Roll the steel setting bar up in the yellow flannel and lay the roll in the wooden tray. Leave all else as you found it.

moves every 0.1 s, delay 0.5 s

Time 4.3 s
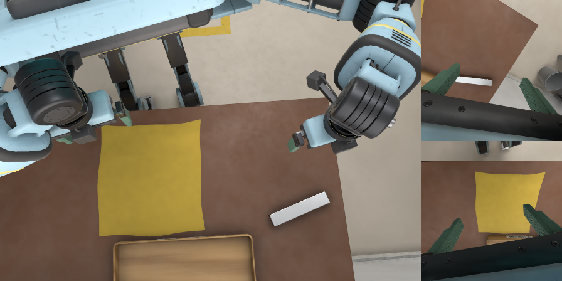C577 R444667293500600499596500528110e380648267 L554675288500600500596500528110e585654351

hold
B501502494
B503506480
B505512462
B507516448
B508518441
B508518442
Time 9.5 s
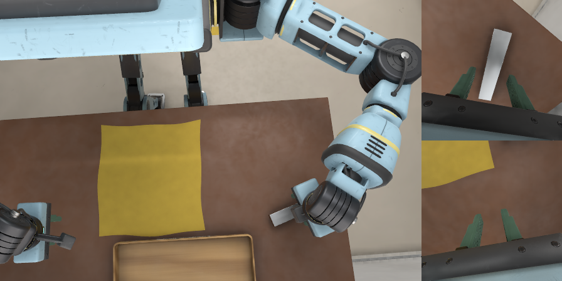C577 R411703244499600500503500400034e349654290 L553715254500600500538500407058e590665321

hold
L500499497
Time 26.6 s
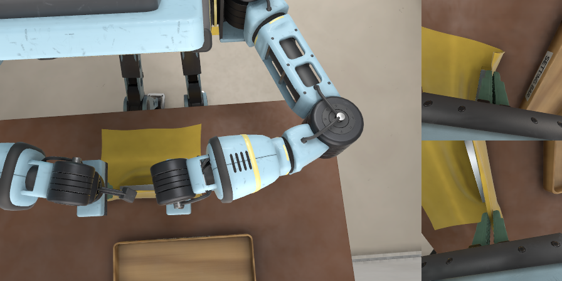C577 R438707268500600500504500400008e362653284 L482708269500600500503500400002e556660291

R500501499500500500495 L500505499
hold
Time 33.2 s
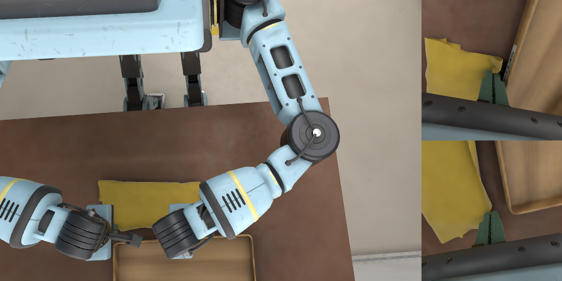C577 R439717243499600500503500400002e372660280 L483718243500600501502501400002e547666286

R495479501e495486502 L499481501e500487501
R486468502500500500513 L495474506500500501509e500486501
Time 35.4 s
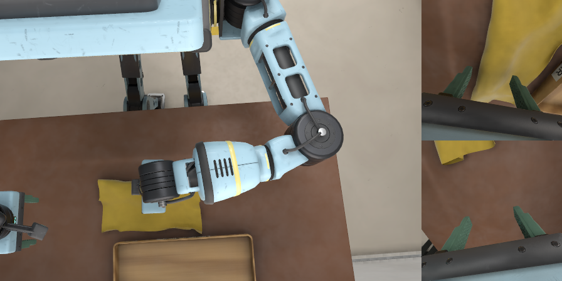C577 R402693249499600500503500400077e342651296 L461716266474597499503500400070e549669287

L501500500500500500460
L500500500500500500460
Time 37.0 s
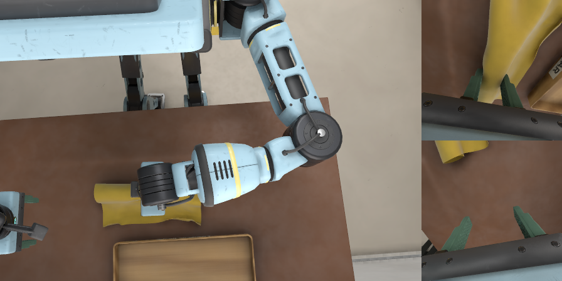C577 R402693249499600500503500400077e342651296 L461709263474597500503501400032e547665286

hold
hold
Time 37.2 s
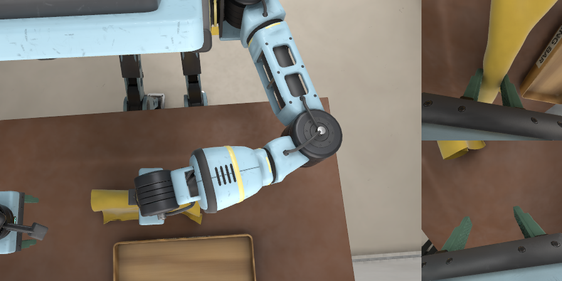C577 R402693249499600500503500400077e342651296 L461705258474597500503501400032e546663286

hold
L511498491
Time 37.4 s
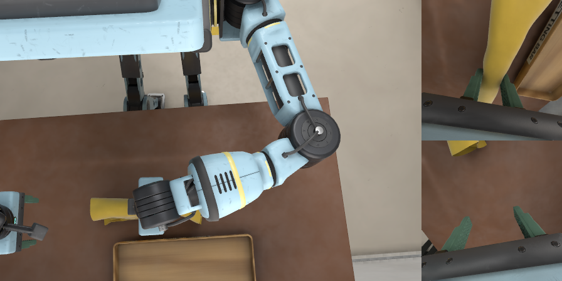C577 R402693249499600500503500400077e342651296 L461704255474597500503501400032e545663286

L523499483
L531498477
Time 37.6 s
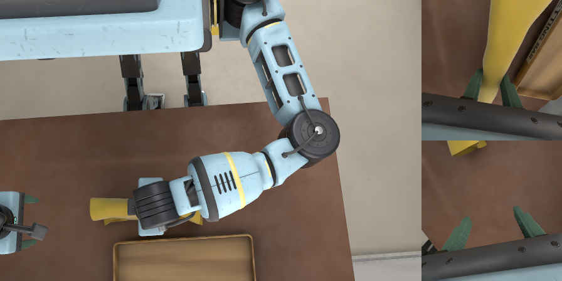C577 R402693249499600500503500400077e342651296 L461704255474597499503500400032e546663286

L532497476
L531497474
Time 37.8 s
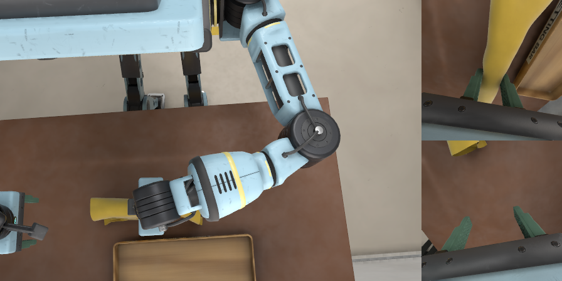C577 R402693249499600500503500400077e342651296 L461704255474597499503500400032e546663286

L528499473
L521499469e496498498
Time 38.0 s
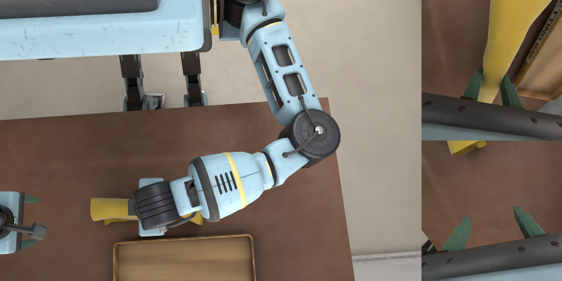C577 R401693249499600500503500400077e342651296 L464704253474597499503500400032e548663287

L515499465e488495495
L508502463
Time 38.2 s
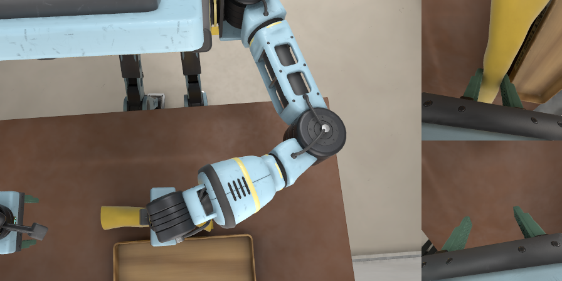C577 R402693249499600500503500400077e342651296 L471704248474597500503501400032e551664288

L504508464
L503518471
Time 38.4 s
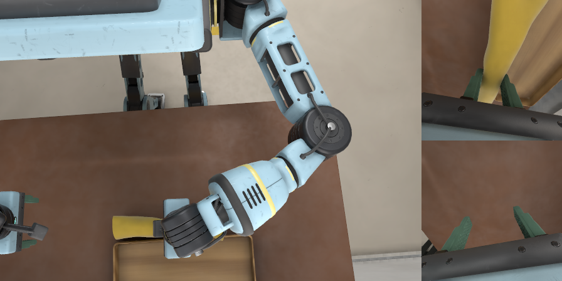C577 R402693249499600500503500400077e342651296 L477704242474597500503501400032e552665288

L502524480
L501523489
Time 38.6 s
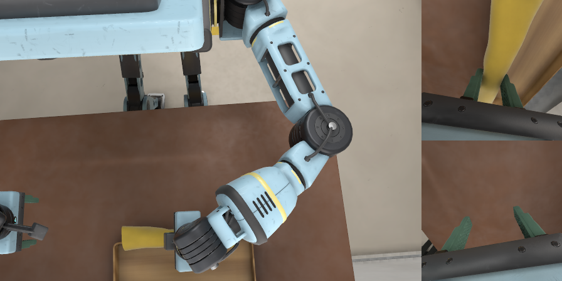C577 R402693249499600500503500400077e342651296 L482704235474597500503501400032e550664287

L500516495
L501507499
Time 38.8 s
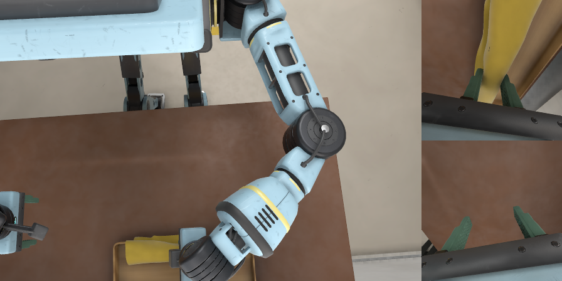C577 R402693249499600500503500400077e342651296 L483706227474597500503501400032e544665285

L500501501500499500500
hold
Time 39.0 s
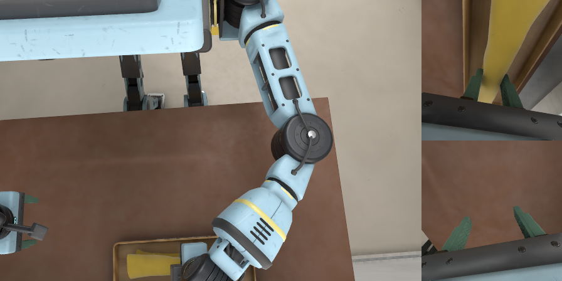C577 R401693249499600500503500400077e342651296 L483710221474597500503500400032e540667284

L500498500500500500500
hold
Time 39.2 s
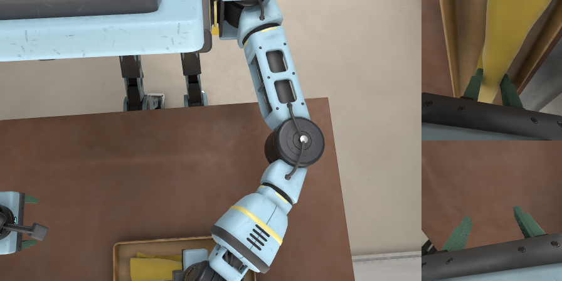C577 R402693249499600500503500400077e342651296 L483716219474597500503500400032e539669284

hold
L500499501500500500516
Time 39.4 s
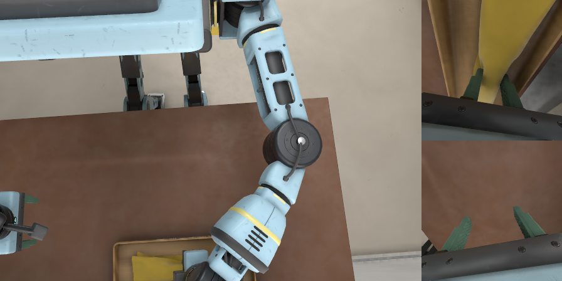C577 R402693249499600500503500400077e342651296 L484717219474597499503500400032e539670284

hold
hold
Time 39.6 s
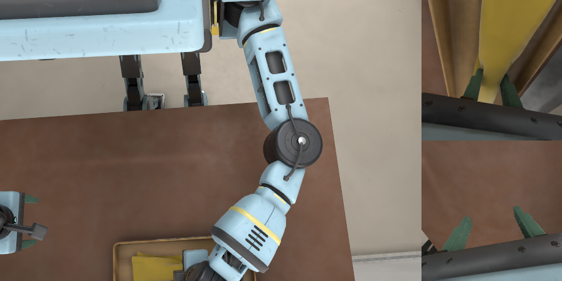C577 R402693249499600500503500400077e342651296 L484717219474597499504500400032e539670284

L500501500
L500499500
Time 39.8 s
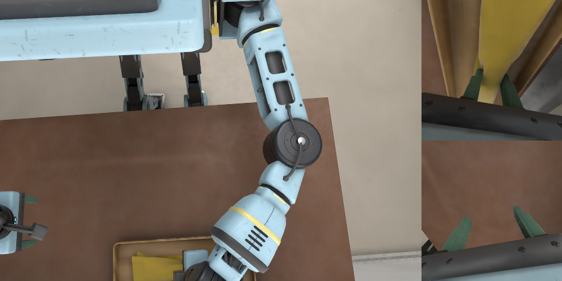C577 R402693249499600500503500400077e342651296 L484717219474597499504500400032e539670284

L501485501
L503469504500500500503e504483501
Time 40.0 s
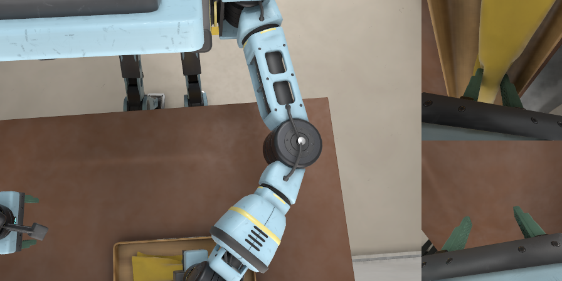C577 R402693249499600500503500400077e342651296 L483717219474597499504500400039e539670284

L508460511e514479505
L515459520500500500507e525481509
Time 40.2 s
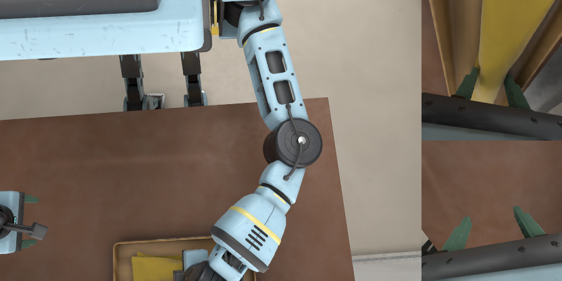C577 R402693249499600500503500400077e342651296 L483717219474597499504500400048e539670284

L524466529e537485514
Re500497501 L532475536500500500508
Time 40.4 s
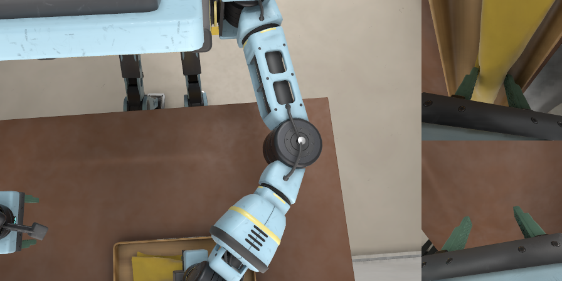C577 R402693249499600500503500400077e342651296 L483716219474597500504500400048e539669284

L535481541
L534480542501501500506
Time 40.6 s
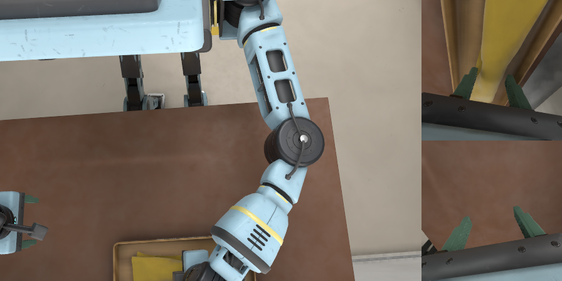C577 R402693249499600500503500400077e342651296 L484708220474597499504500400051e542664285

L535482541
L535482539501500500505
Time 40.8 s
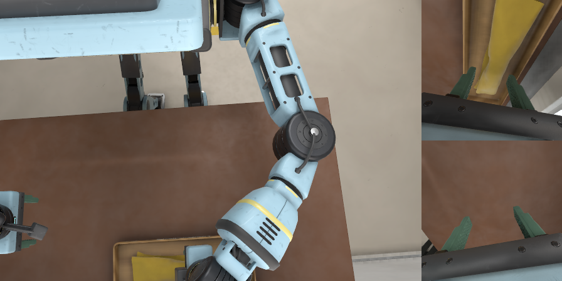C577 R401693249499600500503500400077e342651296 L488699225474597499504500400058e550661288

L530486534
L522490527
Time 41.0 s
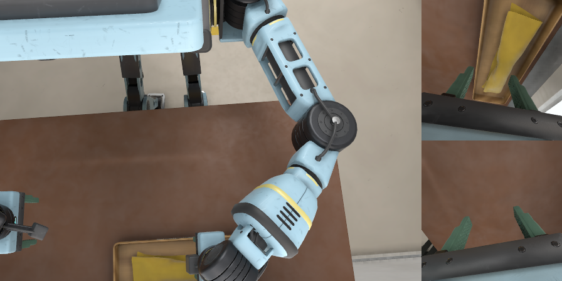C577 R402693249499600500503500400077e342650296 L496695233474597498504499400066e560659293

L512495515
L504498505
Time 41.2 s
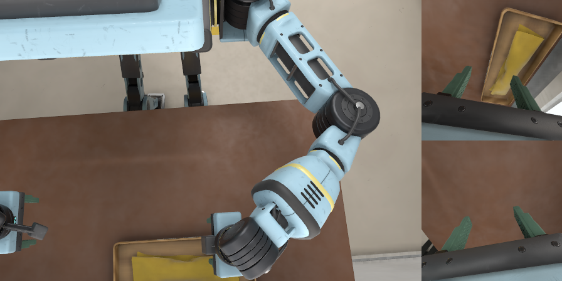C577 R402693249499600500503500400077e342650296 L503690242474597499503500400072e569659299

hold
hold
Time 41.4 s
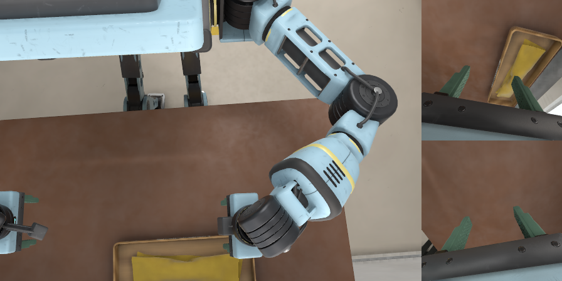C577 R402693249499600500503500400077e342650296 L510687250474597499504499400077e576659305

hold
hold
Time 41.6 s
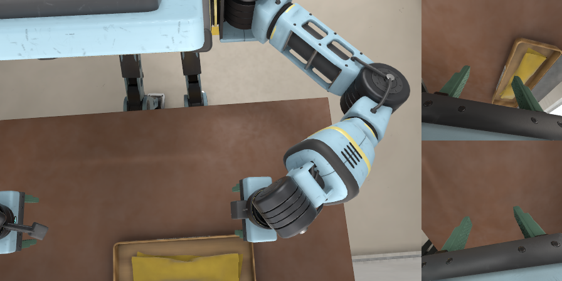C577 R402693249499600500503500400077e342650296 L515685255474597499504500400077e579659308

hold
hold
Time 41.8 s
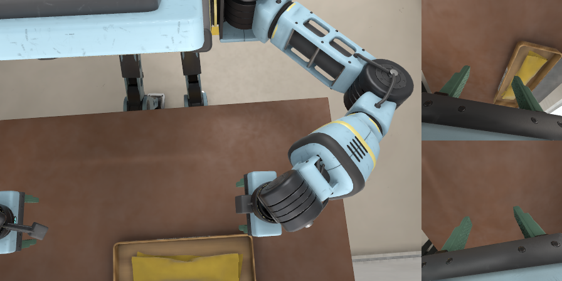C577 R402693249499600500503500400077e342650296 L515685256474597499504500400077e579659308

hold
hold
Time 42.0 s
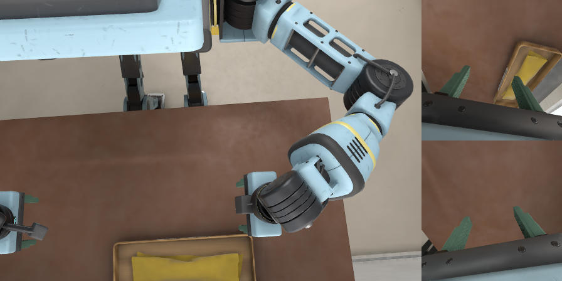C577 R402693249499600500503500400077e342650296 L515685255474597499503500400077e579659308

hold
hold
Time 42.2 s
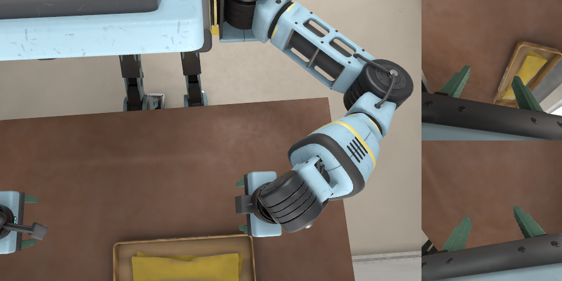C577 R402693249499600500503500400077e342650296 L515685255474597499503500400077e579659308

hold
hold
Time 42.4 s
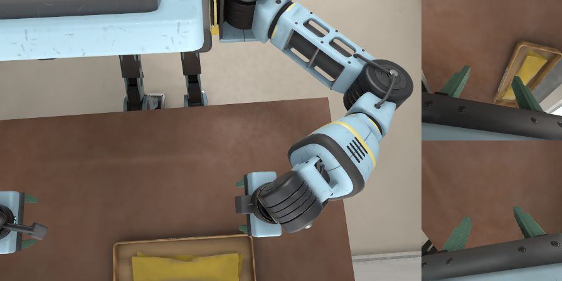C577 R402693249499600500503500400077e342650296 L515685255474597499503500400077e579659308

hold
hold
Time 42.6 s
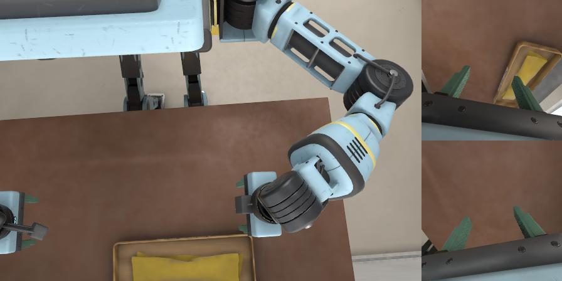C577 R402693249499600500503500400077e342650296 L515685255474597499503500400077e579659308

done
